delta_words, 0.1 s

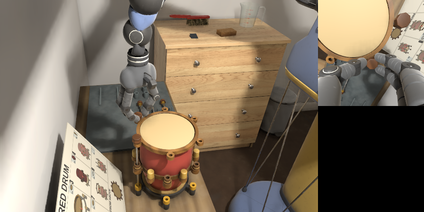R -50 509 673, 0 100 -1, -86 -1 -52, 17, tips 0 -21 176, 15 17 177, -15 21 178. Base. Camera 782, 2 58 81, 100 -3 0

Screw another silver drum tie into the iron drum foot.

R right 0 tipaway 0 open 4t500498500i500503500m500503500
